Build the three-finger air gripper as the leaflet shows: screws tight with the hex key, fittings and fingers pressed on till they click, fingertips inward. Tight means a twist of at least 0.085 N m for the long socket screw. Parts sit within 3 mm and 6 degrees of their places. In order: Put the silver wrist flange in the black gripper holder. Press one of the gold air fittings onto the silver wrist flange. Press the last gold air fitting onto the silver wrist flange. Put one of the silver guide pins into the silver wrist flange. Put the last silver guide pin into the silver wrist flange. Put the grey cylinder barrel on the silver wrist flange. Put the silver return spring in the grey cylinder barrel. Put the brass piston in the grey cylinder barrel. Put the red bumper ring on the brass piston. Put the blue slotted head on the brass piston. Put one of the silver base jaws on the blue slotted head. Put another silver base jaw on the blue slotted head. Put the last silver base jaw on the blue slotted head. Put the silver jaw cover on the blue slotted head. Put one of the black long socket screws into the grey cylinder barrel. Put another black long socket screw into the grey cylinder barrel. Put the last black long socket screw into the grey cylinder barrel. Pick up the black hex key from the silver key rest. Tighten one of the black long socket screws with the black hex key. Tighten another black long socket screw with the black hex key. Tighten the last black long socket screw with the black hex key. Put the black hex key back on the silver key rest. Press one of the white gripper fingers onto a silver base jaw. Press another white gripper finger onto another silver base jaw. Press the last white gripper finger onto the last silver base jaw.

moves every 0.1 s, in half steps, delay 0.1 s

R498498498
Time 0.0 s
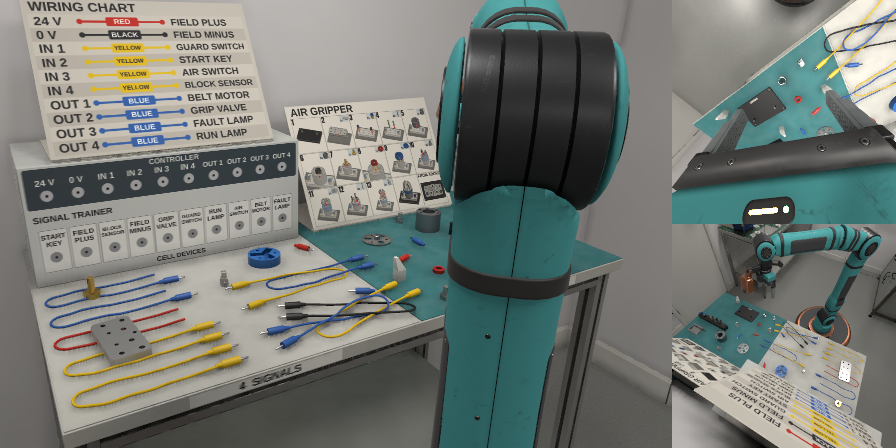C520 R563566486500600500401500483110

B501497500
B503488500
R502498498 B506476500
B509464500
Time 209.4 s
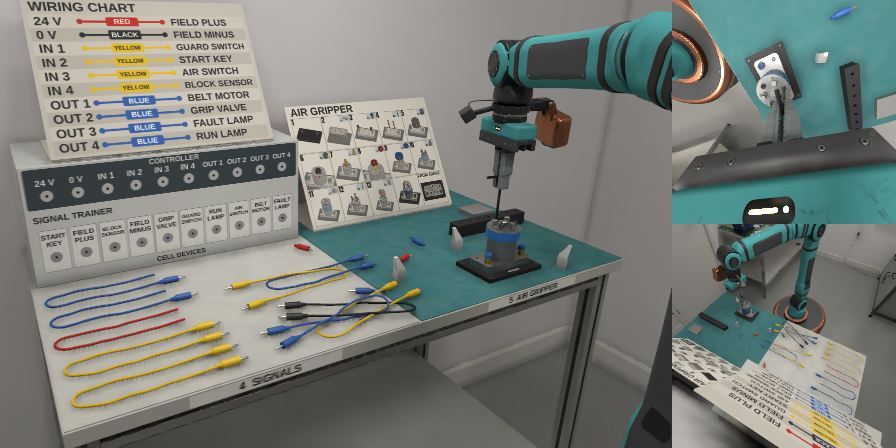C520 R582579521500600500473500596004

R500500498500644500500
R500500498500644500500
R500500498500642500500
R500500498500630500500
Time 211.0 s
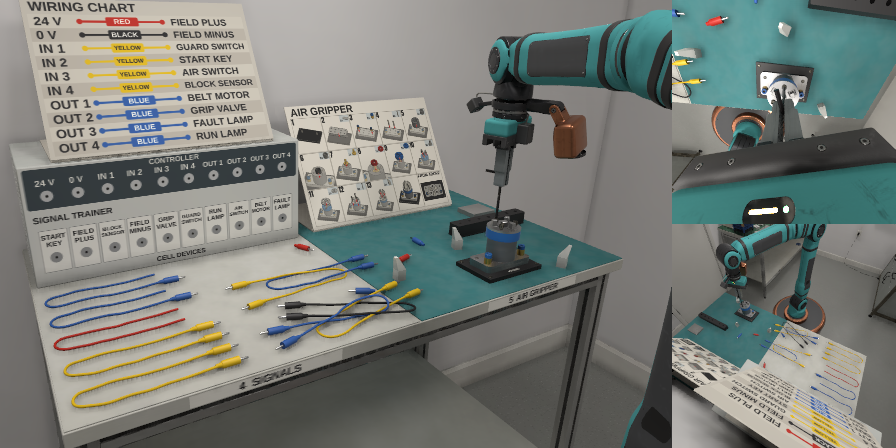C520 R582577521499600500549501587004

R500498498502358500500
R500496498502358500500
R500496498500358500500
R500498498500356500500
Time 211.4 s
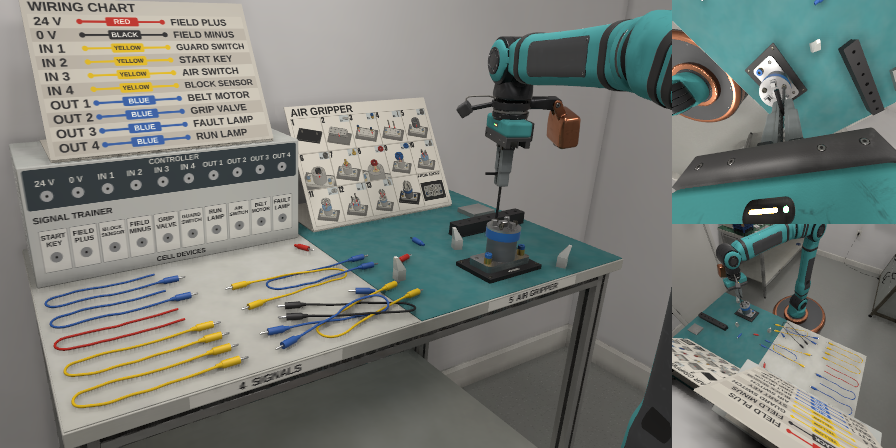C520 R582577521500600500481500598004

R500498498500356500500
R500498498500356500500
R500498498500358500500
R500498498500358500500
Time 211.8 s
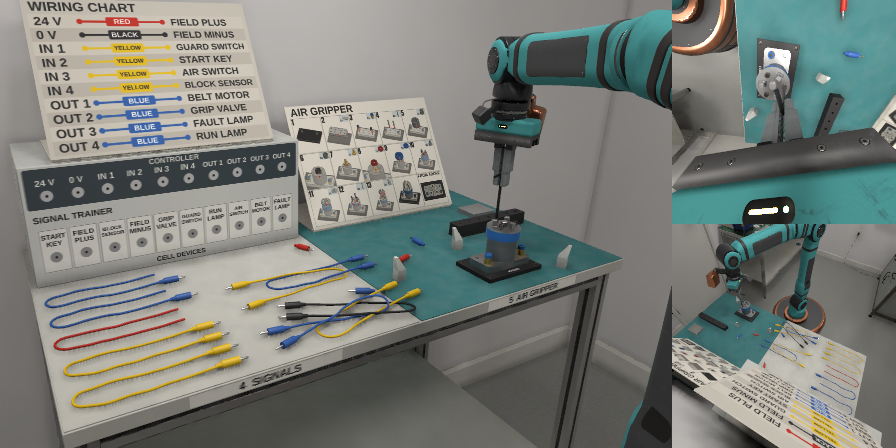C520 R582577521500600500416501554004

R500498498500358500500
R500498498500356502500
R500496498500356502500
R500498498500356502500
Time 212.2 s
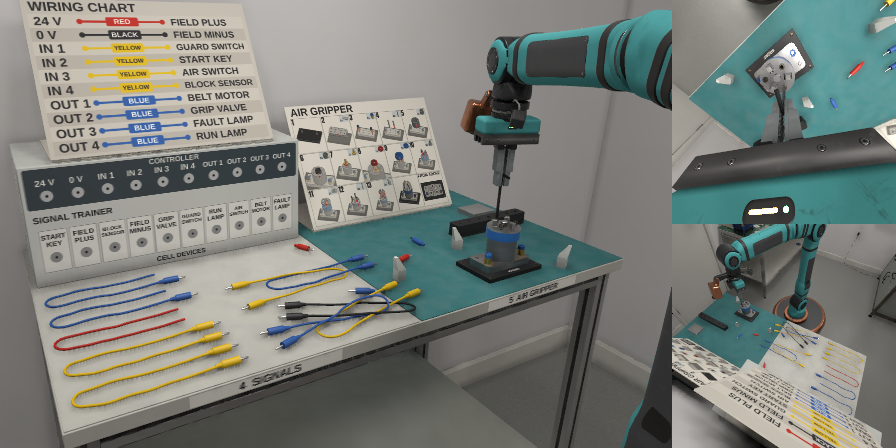C520 R582577520501600500406501467004

R500498498500356500500
R500498498500356500500
R500498498500358500500
R500498498500358500500
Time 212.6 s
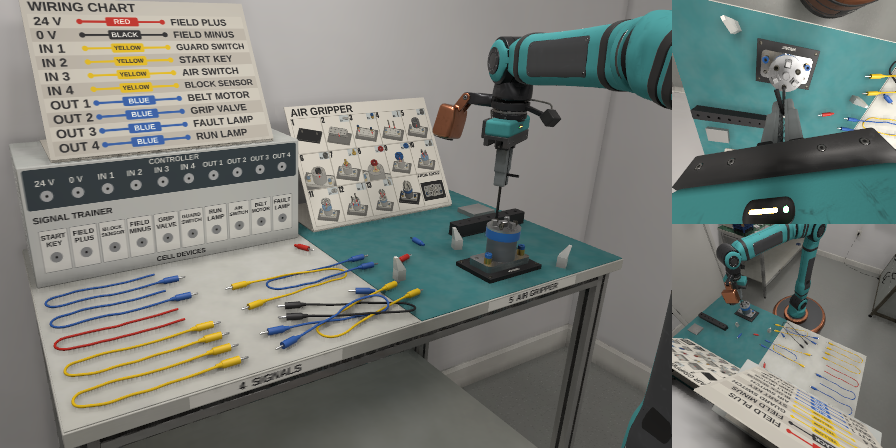C520 R582577520500600500459501409004

R500498498500358500500
R500498498500356500500
R500498498498356500500
R500498498498372498500
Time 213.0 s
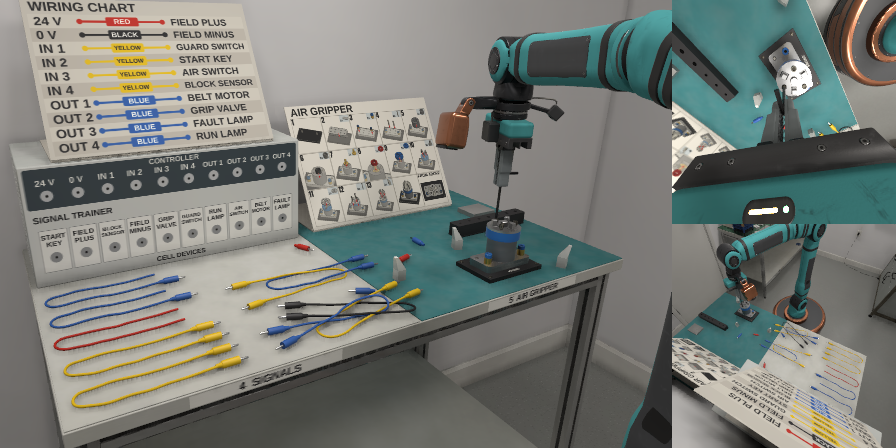C520 R582577520500600501537501407004

R500498498500396498500
R500498498500432500500
R500500498500462500500
R500502498
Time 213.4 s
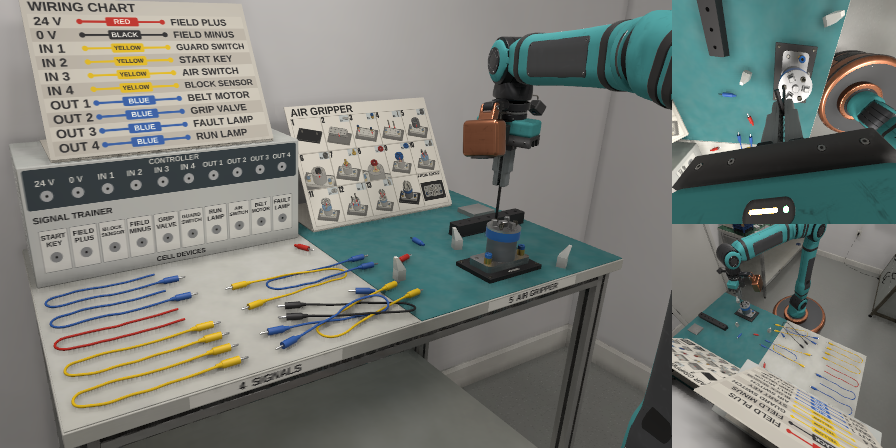C520 R582577520500600501580500440004

R500504498
R500506498
R500506498
R500506498
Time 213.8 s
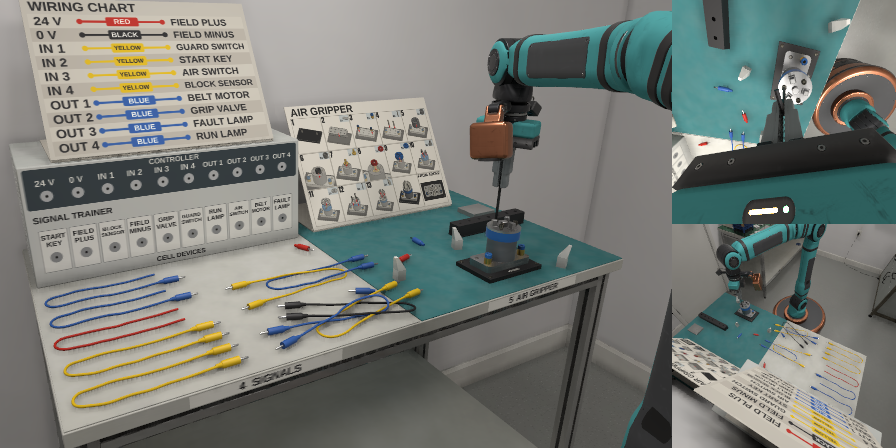C520 R582578521500600500583500444004

hold
hold
R500500498500528500500
R500500498500558500500
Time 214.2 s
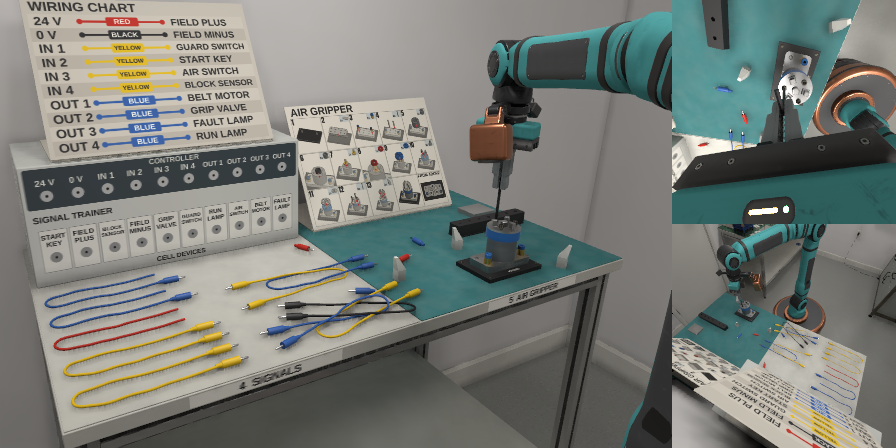C520 R582579520500600501583500444004

R500500498500596500500
R500500498500620500500
R500500498500636500500
R500500498500642502500
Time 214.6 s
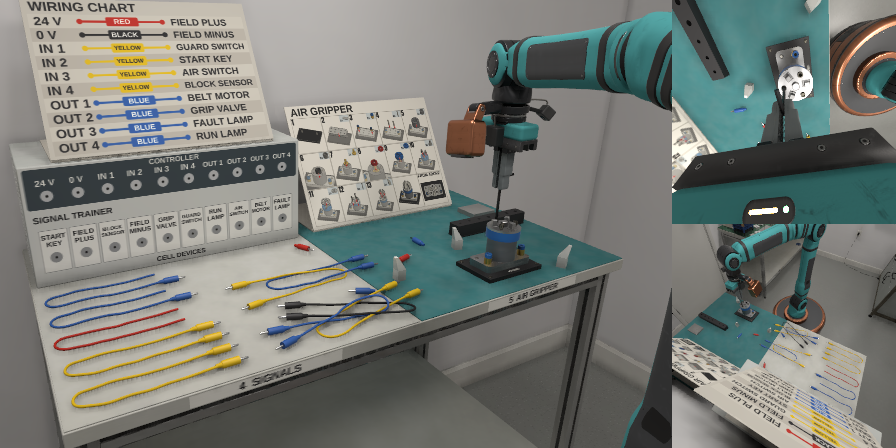C520 R582579520501600500535500406004

R500500498500644502500
R500500498502644502500
R500500498500644500500
R500500498500644500500
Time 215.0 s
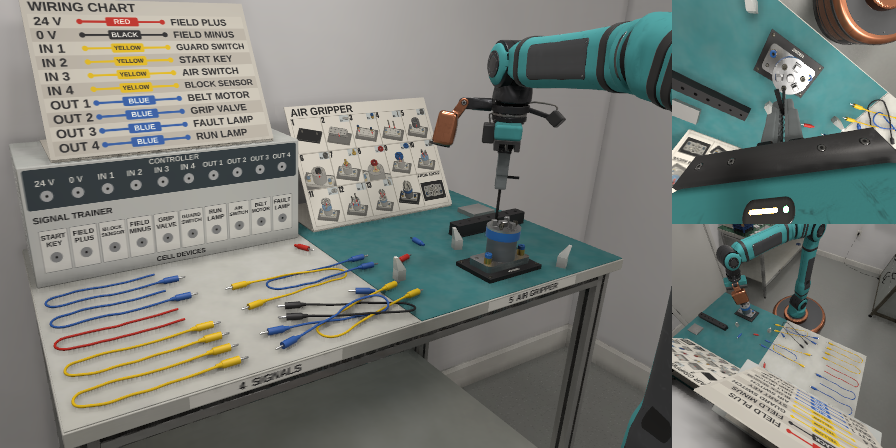C520 R582579520500600500466500406004

R500500498500644500500
R500500498500644500500
R500500498502642500500
R500500498500642498500
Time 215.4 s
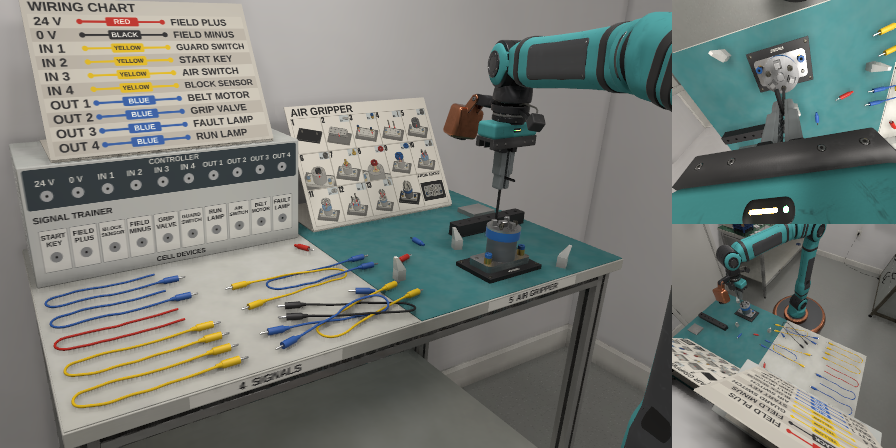C520 R582579520500600499408499460004

R500500498500642498500
R500500498500644498500
R500500498500644500500
R500500498500644500500
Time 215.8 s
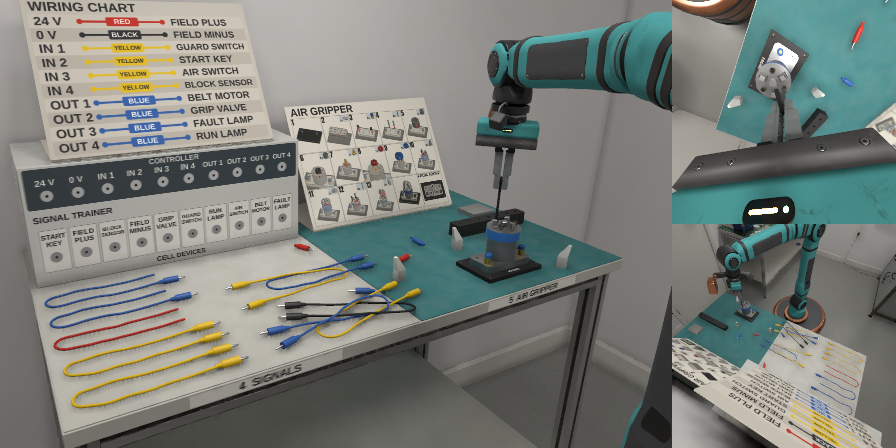C520 R582579521500600500408500538004

R500500498500644500500
R500500498500644500500
R500500498500642500500
R500500498500642500500
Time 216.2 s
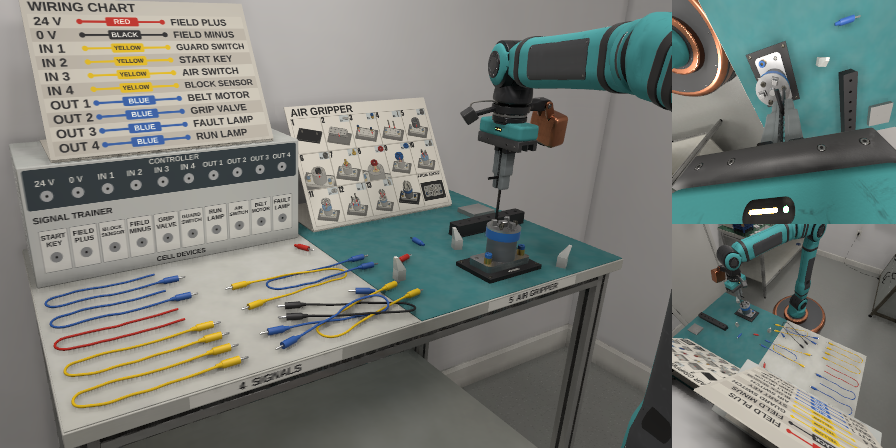C520 R582579521499600500464500593004

R500500498500642500500
R500500496498644500500
R500500498498644500500
R500500498498642500500
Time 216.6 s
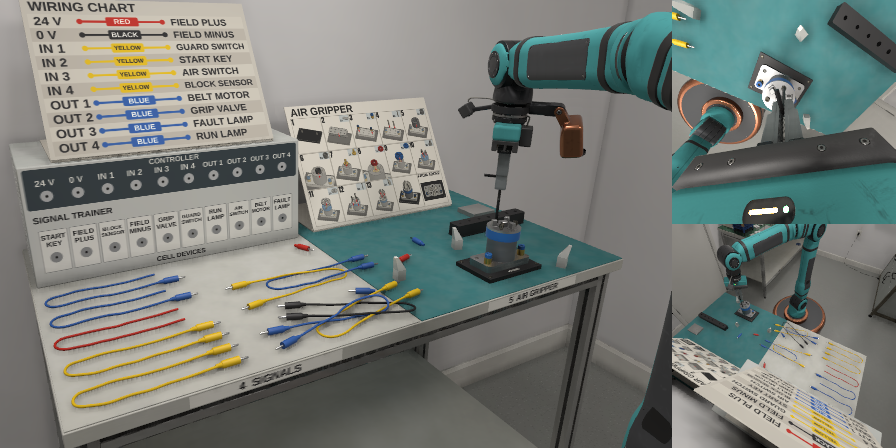C520 R582579521500600501542499591004

R500500498500630500500
R500500498500610500500
R500498496500564500500
R500496498500516500500
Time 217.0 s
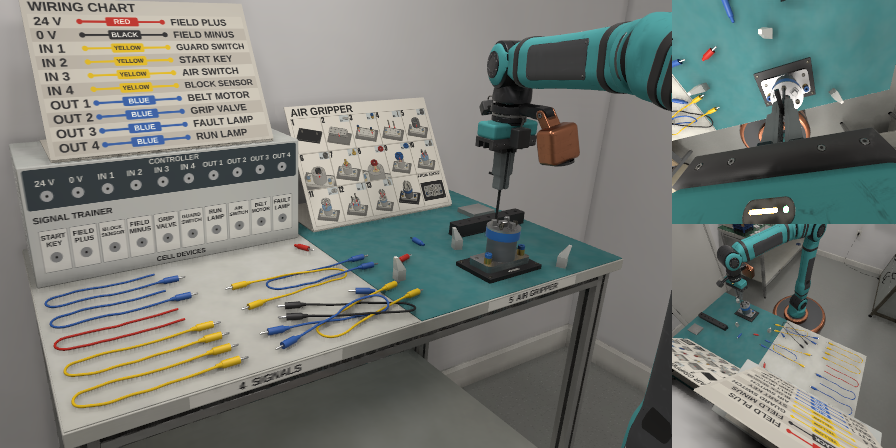C520 R582579521500600501592499539004

R500492498500488500500
R500488498500484500500
R500488498500476500500
R500490498500460500500
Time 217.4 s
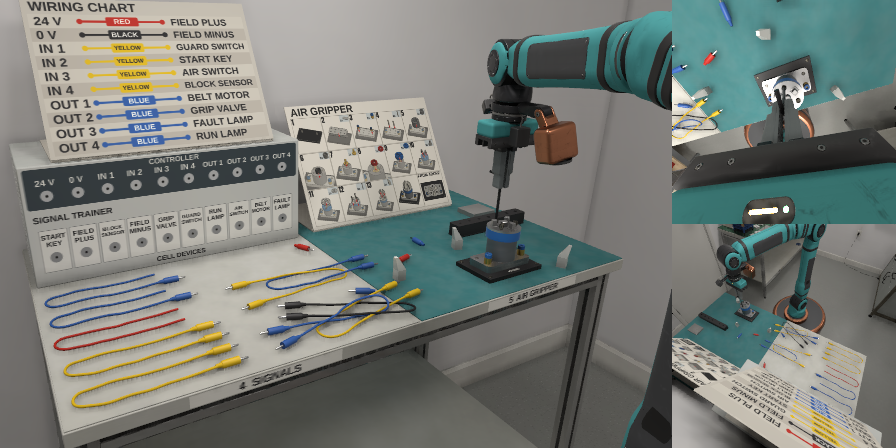C520 R582578521500600500589500545004

R500494498500428500500
R502496498500396500500
R502498498500372500500
R502498498500362500500
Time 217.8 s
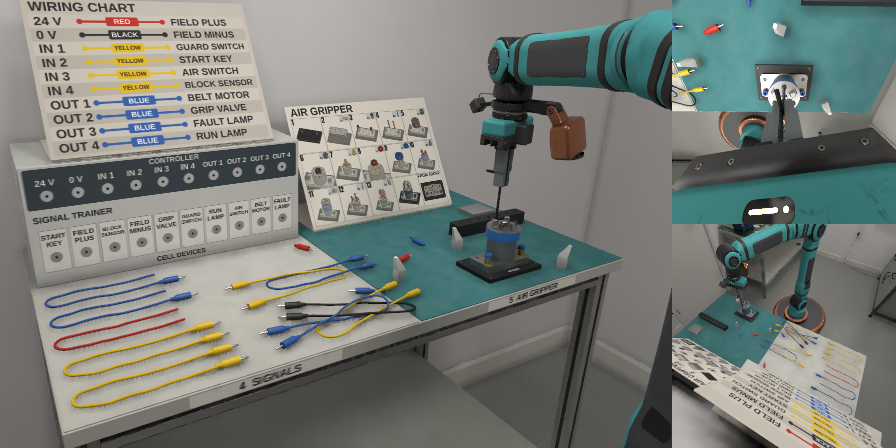C520 R582577521500600500557500582004

R500498498500358500500
R500496498500358500500
R500496498502358500500
R500496498502356500500
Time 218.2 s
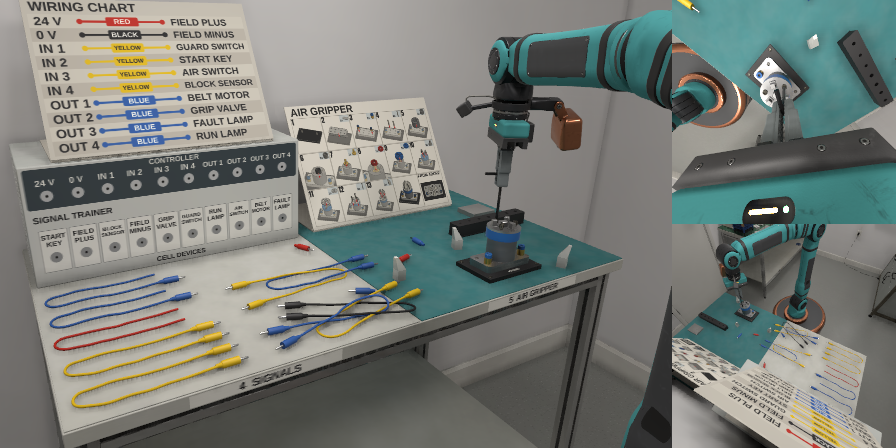C520 R582577521500600499481500598004

R500498498502356500500
R500498498500356500500
R500498500500358500500
R500498500500358500500
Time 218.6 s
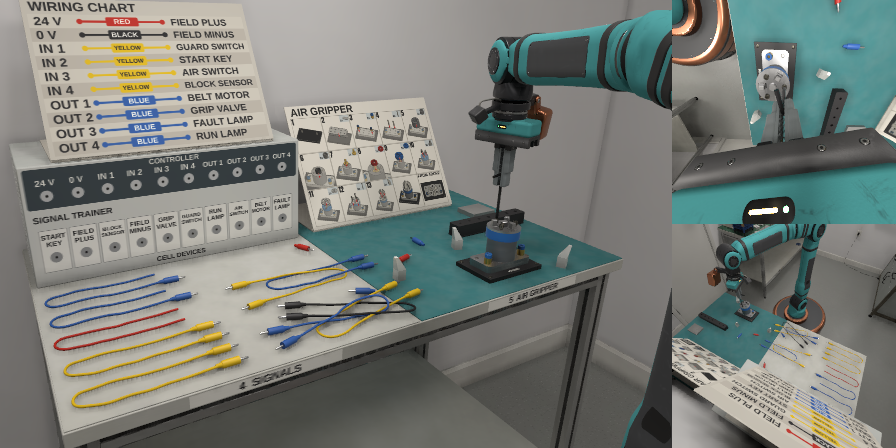C520 R582577521500600500416500554004

R500498498500356500500
R500498498500356500500
R500498498500356500500
R500498498500358502500
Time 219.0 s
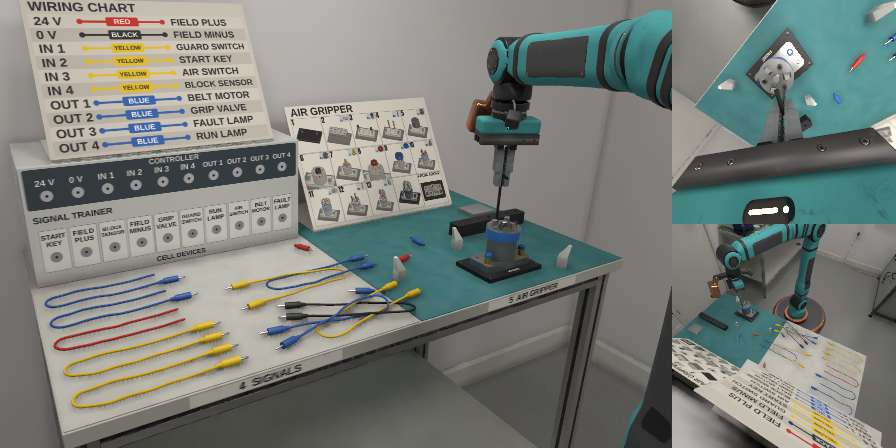C520 R582577521501600500403501477004

R500498498500358502500
R500498498500356502500
R500498498500356500500
R500498498500356500500
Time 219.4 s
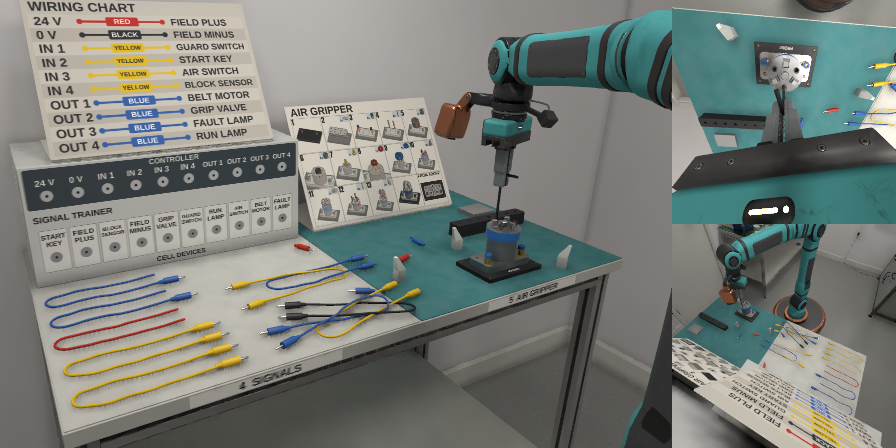C520 R582577520500600500449500414004

R500498498500358500500
R500498498500358500500
R500498498500356500500
R500498496498356498500
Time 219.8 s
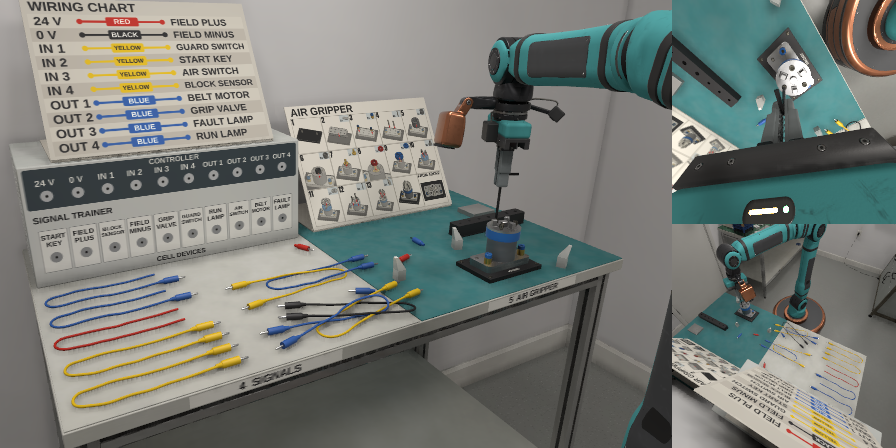C520 R582577521500600501527501404004

R500498496498372498500
R500498498500396498500
R500498498500432500500
R500500498500462500500
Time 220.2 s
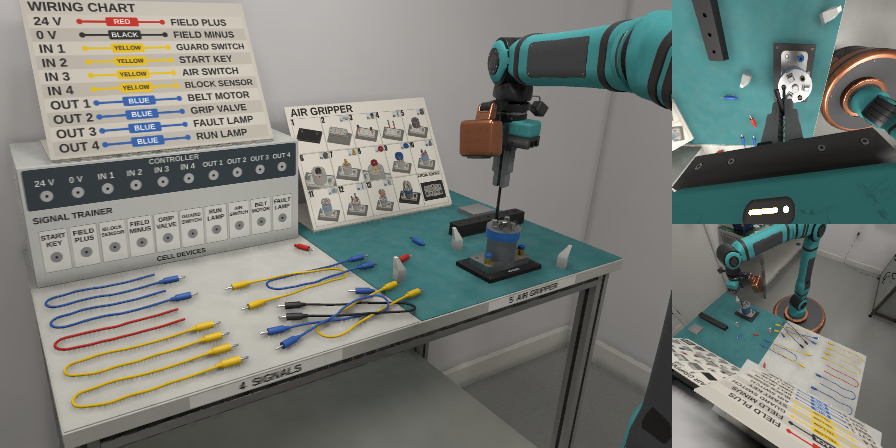C520 R582578520500600501579500438004

R500502498
R500504498
R500506498
R500506498
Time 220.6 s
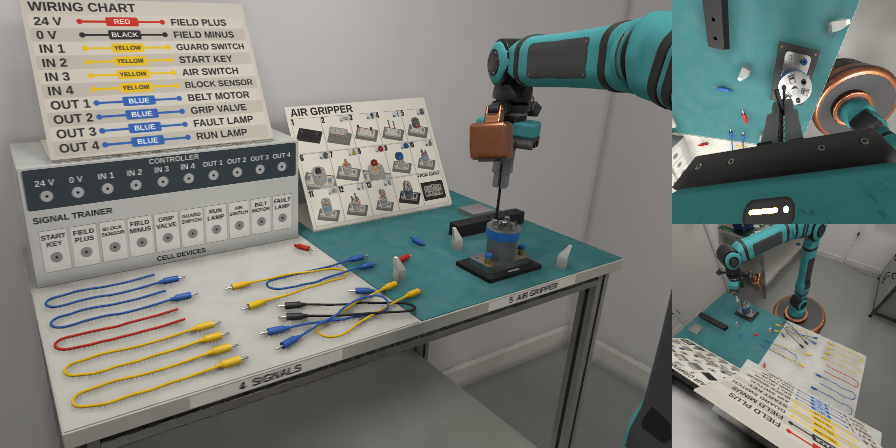C520 R582578520500600500583500444004

R500506498
hold
hold
R500502498500520500500
R500502498500542500500
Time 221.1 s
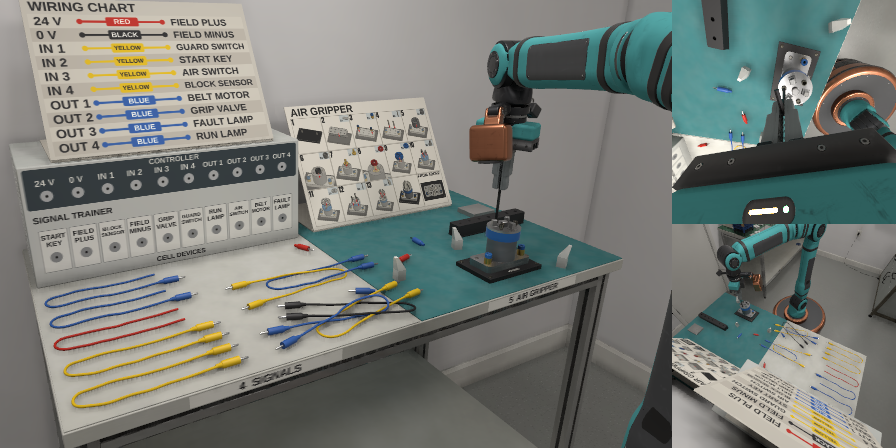C520 R582579520500600501582500442004

R500502498500580500500
R500502498500610500500
R500502498500634502500
R500502498500642502500
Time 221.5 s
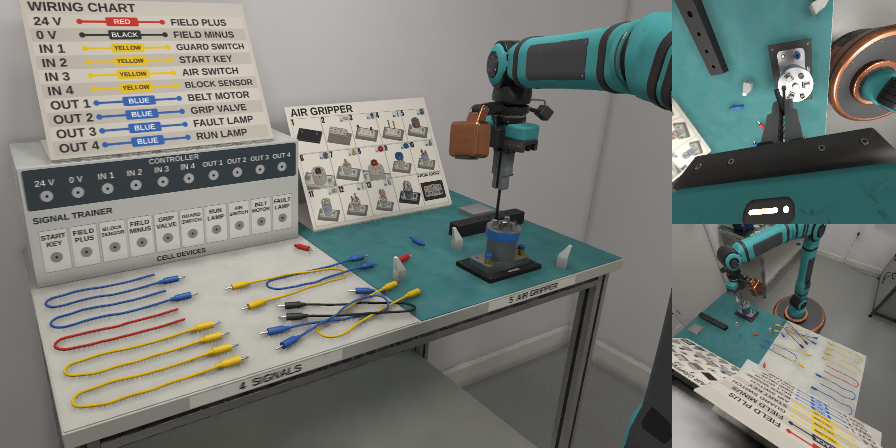C520 R582579520501600500550500414004

R500500498500646502500
R500500500500646500500
R500500500500646500500
R500500498500646500500
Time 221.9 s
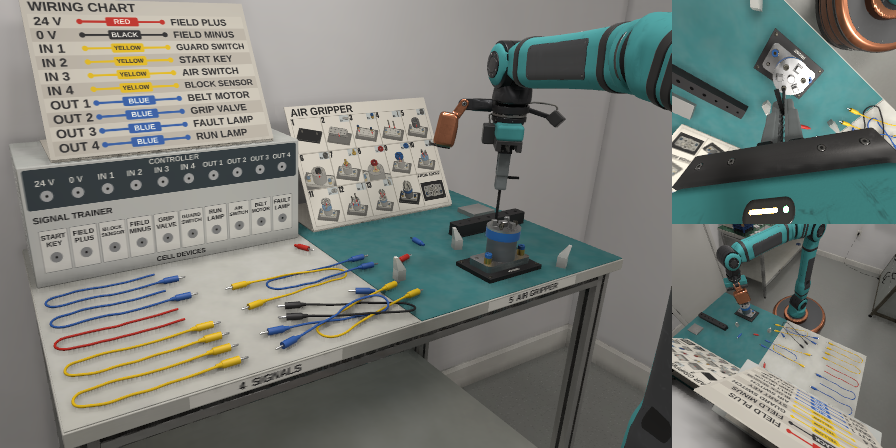C520 R582579521500600499463499407004

R500500498502646500500
R500500498502648500500
R500502498502648500500
R500502498500646500500
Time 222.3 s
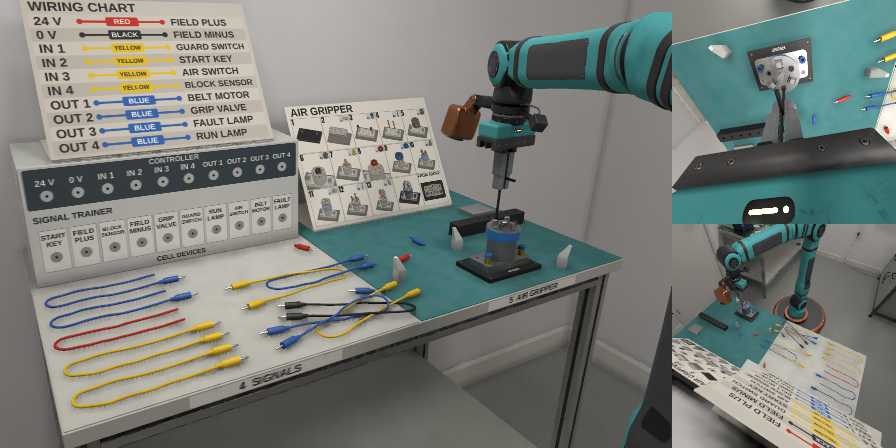C520 R582579520500600500407500464004

R500502498500646500500
R500502498500646500500
R500500498500646498500
R500500498500646498500
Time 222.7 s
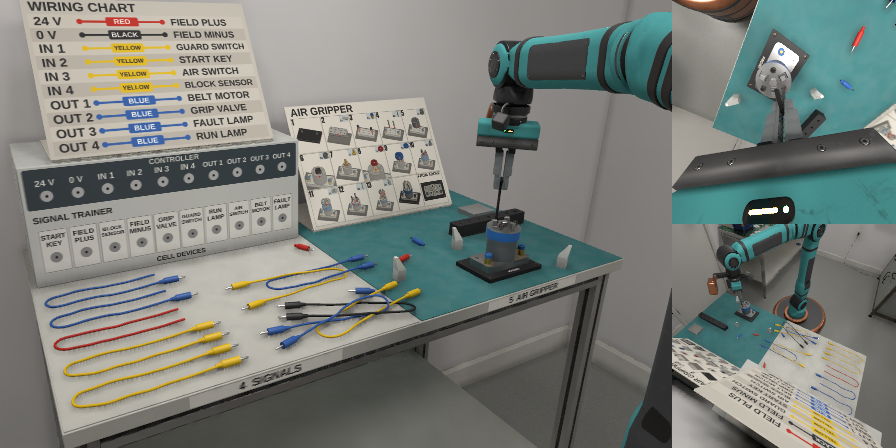C520 R582579521499600500410499544004

R500500498500646498500
R500500498500646500500
R500500498500644500500
R500500498500644500500
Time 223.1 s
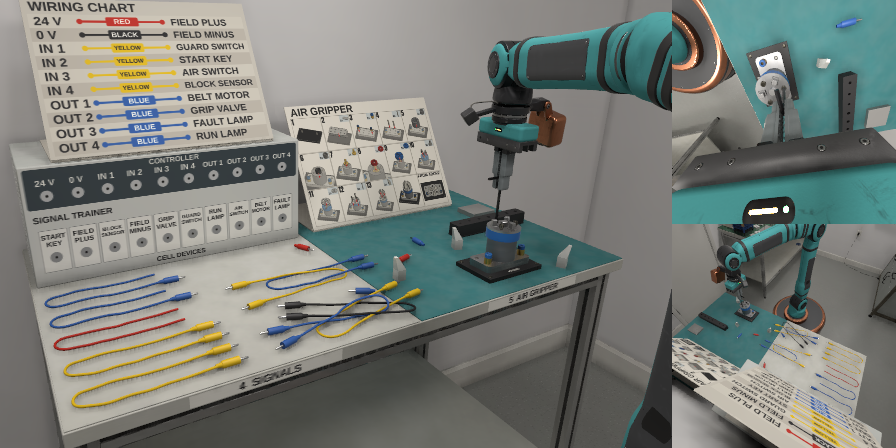C520 R582579521500600500470499595004

R500500498500642500500
R500500498500620500500
R500500498500592500500
R500500498498556500500
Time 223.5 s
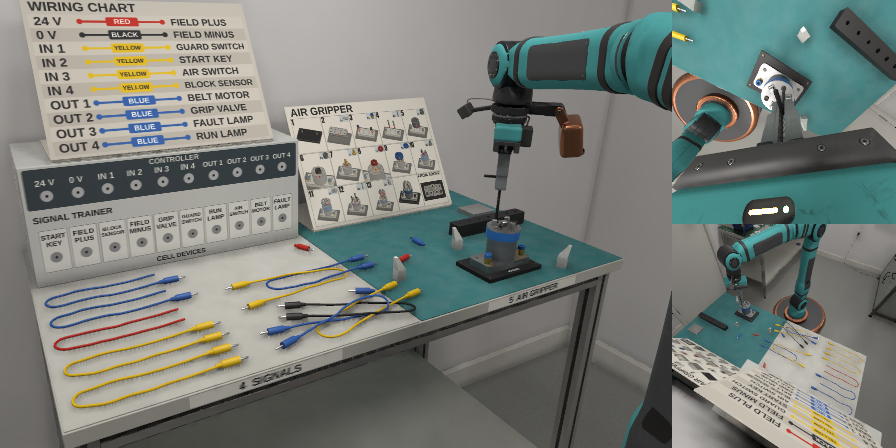C520 R582579521500600501538499593004

hold
hold
hold
hold
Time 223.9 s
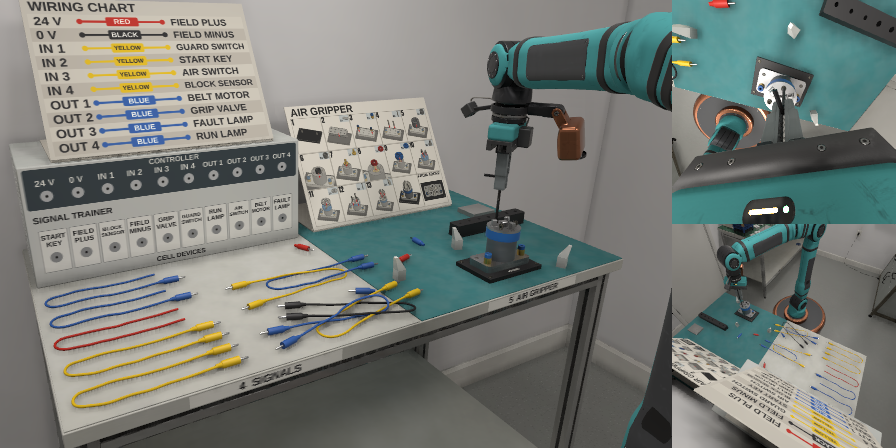C520 R582579521500600501549499587004

R500500498500484500500
R500498498500468500500
R502482496500468500500
R504468496500472500500
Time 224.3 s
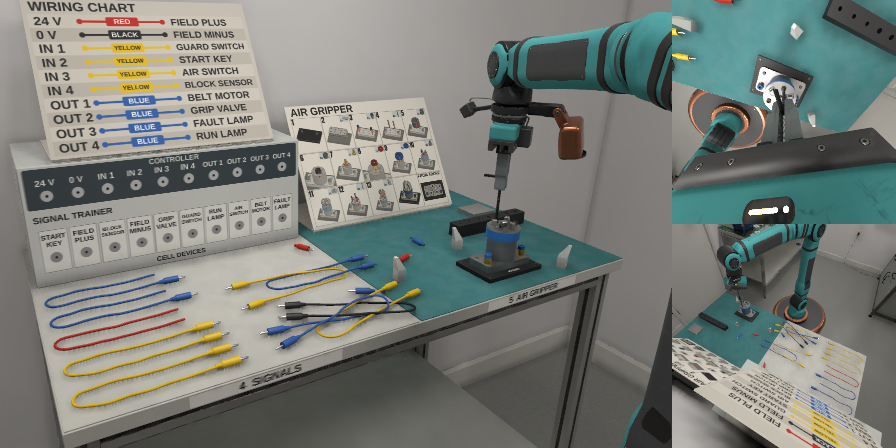C520 R582579521500600500540500592004

R506460492500456500500
R510466493500428500500
R510476493500398500500
R508486494500380500500
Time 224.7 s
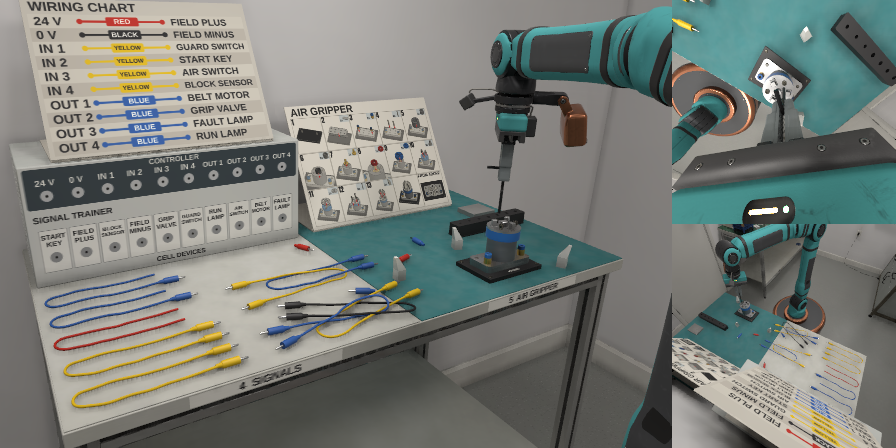C520 R583574520500600500505500600004

R506490494500370500500
R506492494502366500500
R506492492502366500500
R508494492502366500500
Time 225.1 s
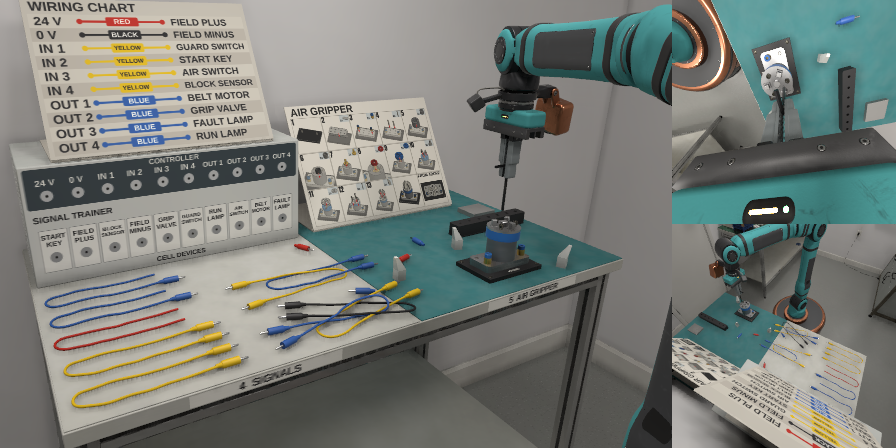C520 R584572519500600500436500577004

R508494492500366500500
R508494492500366500500
R508494492500366500500
R508494492500366500500
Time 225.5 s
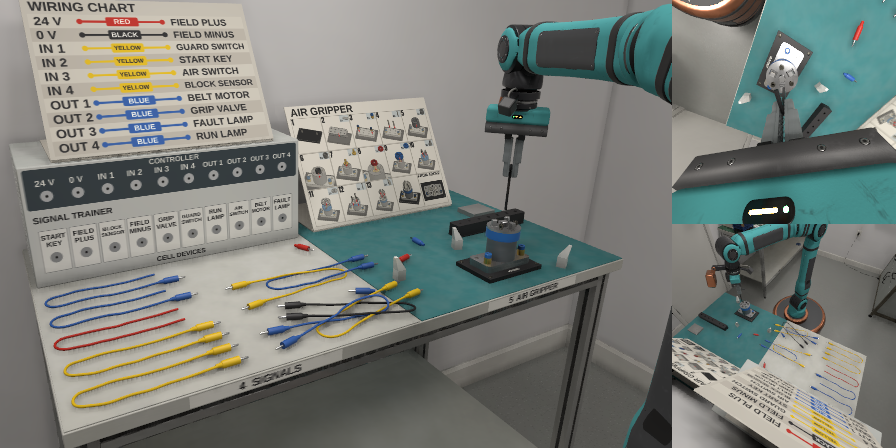C520 R585572518500600500401500513004

R510494493500366502500
R510494495500366502500
R508494494500366500500
R506496494500364500500
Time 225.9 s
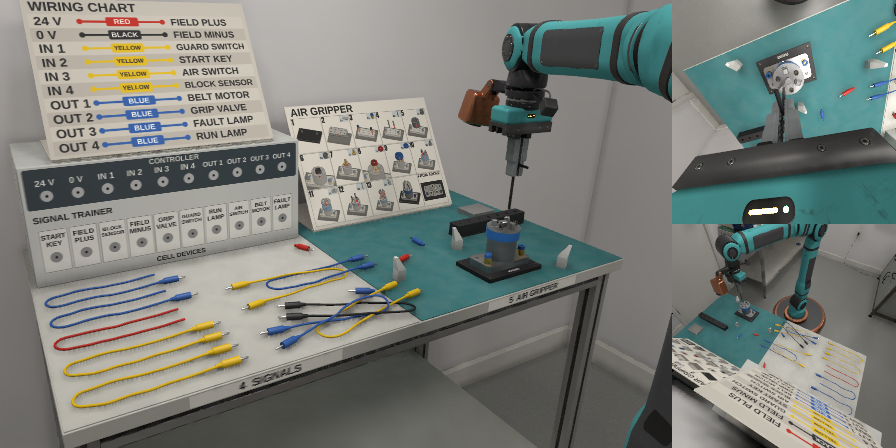C520 R587571518500600500419500441004

R506496492500364500500
R506498494500364500500
R506498494500366500500
R506498496500368500500
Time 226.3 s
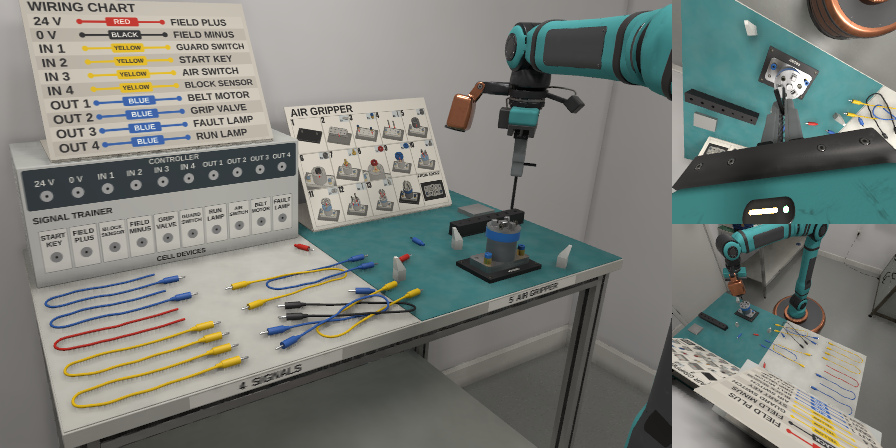C520 R588571517500600500473500404004

R508502494500374500500
R510506493500388500500
R511516491500422498500
R508522492
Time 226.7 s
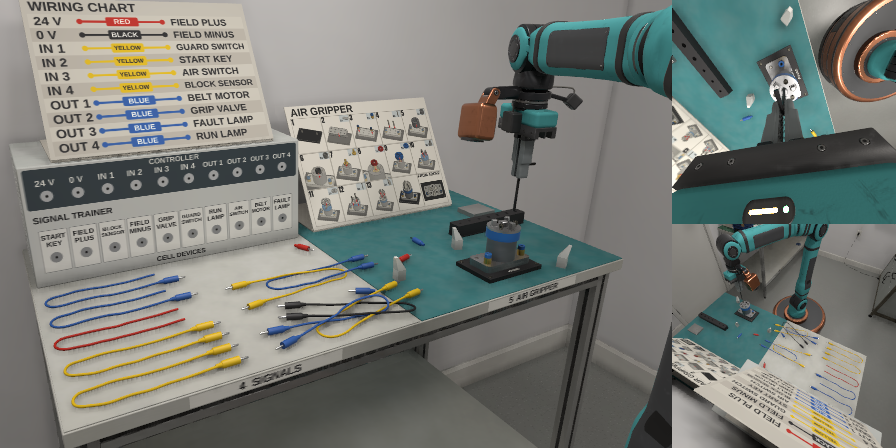C520 R589572516500600500540500408004

R504518494
R502510496
hold
hold
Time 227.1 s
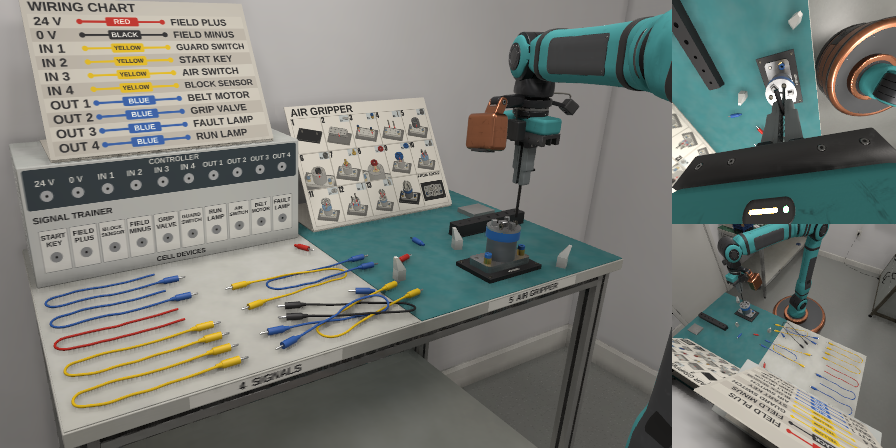C520 R590575516501600500550500413004

R500498498500498500500
hold
hold
hold
R500500498500472500500
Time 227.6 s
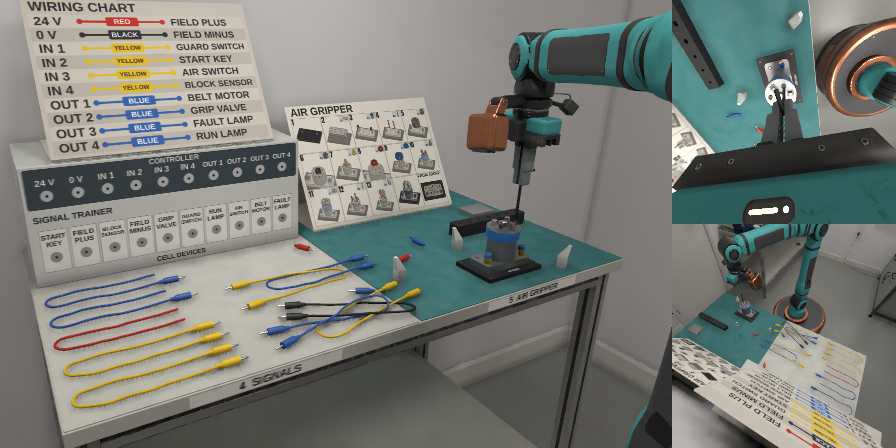C520 R590575516501600500551500414004

R502502498500440500500
R502504498500402500500
R502504498500380498500
R500504498500378498500
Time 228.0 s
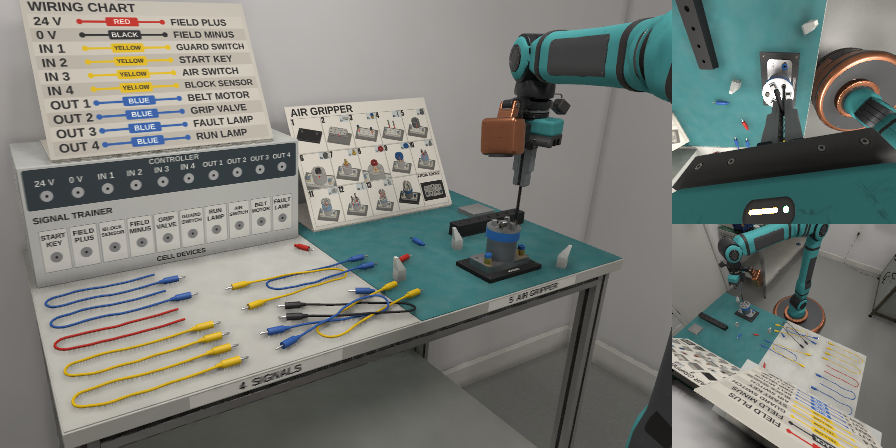C520 R590576516500600500577500437004

R500504498500390498500
R500504498498422500500
R500504498
R500504498
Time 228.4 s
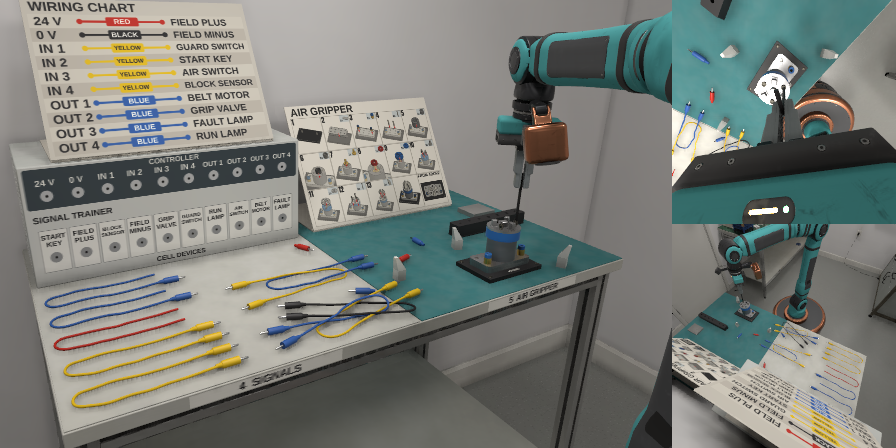C520 R590577516500600500600500491004

R500504498
R500504498
R500506498
R500506498
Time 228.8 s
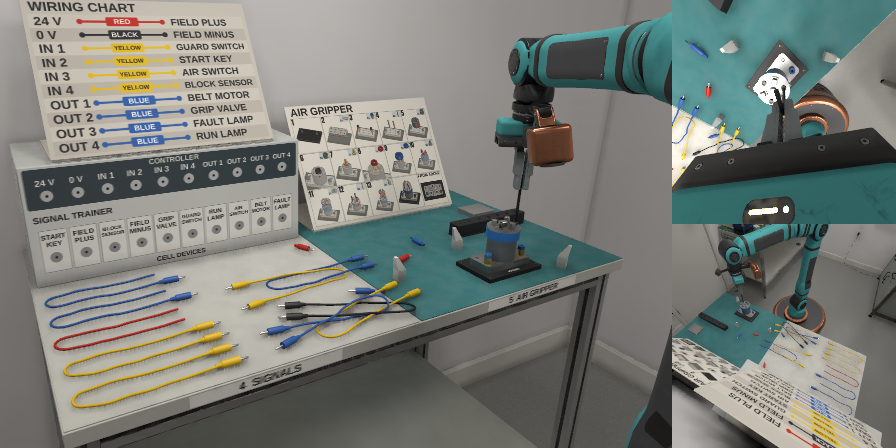C520 R590577516500600500600500492004

hold
hold
R500500498500518498500
R500500498500542500500
R500500498500580500500
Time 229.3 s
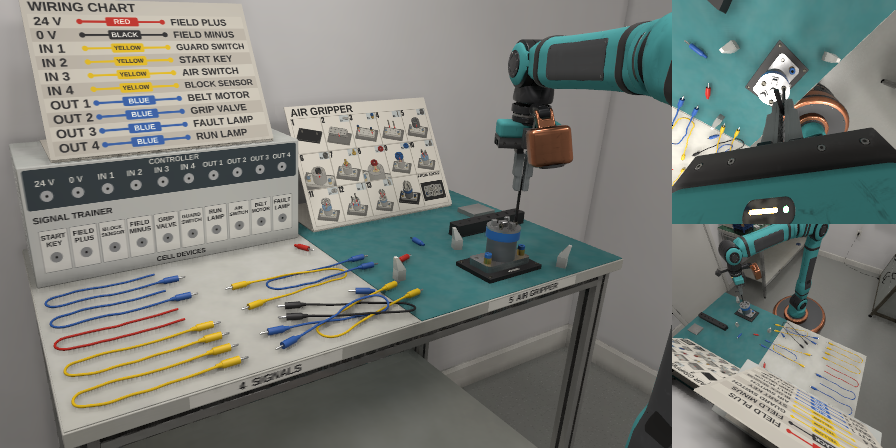C520 R590578516501600500599499488004

R500500498500612500500
R500500498500634500500
R500500498500644500500
R500500498500646500500
